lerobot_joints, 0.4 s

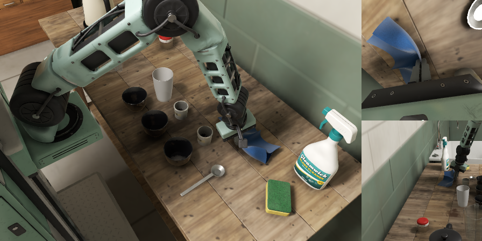R joints 30 49 2 109 28 10 48, 697 -353 24, 26 -2 -97, -94 22 -25, 2. Torso joints 754. Camera 209 -723 818, 37 53 -77, 82 -57 0
{"j1.pos": 29.9, "j2.pos": 48.6, "j3.pos": 1.9, "j4.pos": 108.8, "j5.pos": 27.6, "j6.pos": 10.1, "j7.pos": 47.5, "grip.pos": 2, "t1.pos": 753.9}

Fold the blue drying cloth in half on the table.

{"j1.pos": 30.5, "j2.pos": 47.2, "j3.pos": 2.3, "j4.pos": 110.1, "j5.pos": 26.9, "j6.pos": 9.8, "j7.pos": 46.6, "grip.pos": 20, "t1.pos": 754.0}
